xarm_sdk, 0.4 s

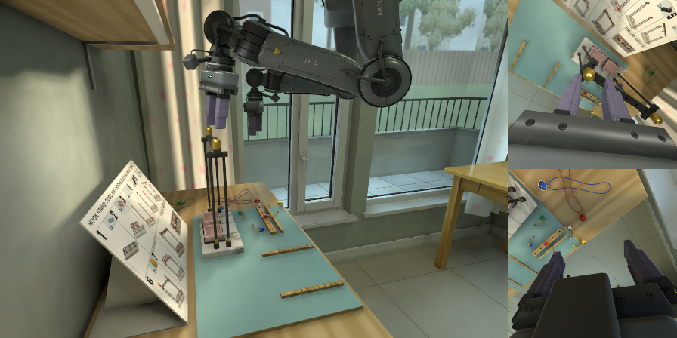R 342 -189 306, 0 0 -100, 0 -100 0, 94. L 342 245 394, 16 0 -99, 81 -57 13, 34. Base. Camera 87 859 472, 24 -93 -30, -97 -24 -2
right.set_servo_cartesian([342.4, -188.9, 306.2, -180.0, 0.0, 0.0])
right.set_gripper_position(850)
left.set_servo_cartesian([341.9, 244.8, 394.3, 172.6, -5.3, 55.5])
left.set_gripper_position(305)
base.move(0.0, 0.0, 0.0)

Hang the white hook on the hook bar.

right.set_servo_cartesian([343.0, -188.7, 306.3, -180.0, 0.0, 0.0])
left.set_servo_cartesian([342.3, 244.7, 404.0, 172.5, -5.4, 55.6])
base.move(-0.1, 0.1, 0.0)
